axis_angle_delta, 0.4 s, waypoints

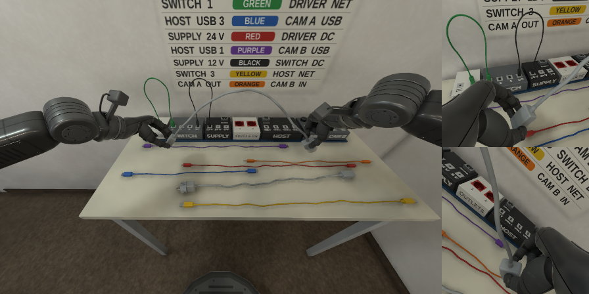R 515 -284 148, 3 -3 -100, 100 5 3, 8, tips 16 29 124, 16 60 125, 6 45 63, -10 43 56, -22 42 50. L 514 173 146, 1 -58 -81, -100 -5 2, 19, tips 16 -30 124, 24 -65 125, 6 -64 125, -10 -42 56, -22 -42 51. Base. Head 0 35. Camera 164 0 465, 71 0 -70, 0 -100 0

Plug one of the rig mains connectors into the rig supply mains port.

right position: -0.1 -0.3 0.0; rotation: 0.97 -0.25 0.04 0.2; gripper: 0.0; thumb: 0.2 2.3 -0.8; index: 0.4 -2.2 -0.9; middle: 0.0 0.0 0.0; ring: 0.0 0.0 0.0; little: 0.0 0.0 0.0
left position: -0.1 -0.3 0.1; rotation: 0.98 -0.18 -0.03 0.2; gripper: 0.5; thumb: 0.2 -2.2 -0.8; index: -0.2 1.2 -0.4; middle: -0.1 1.1 -0.5; ring: 0.0 0.1 0.1; little: 0.0 0.0 0.0
base: 0.5 2.2 0.0
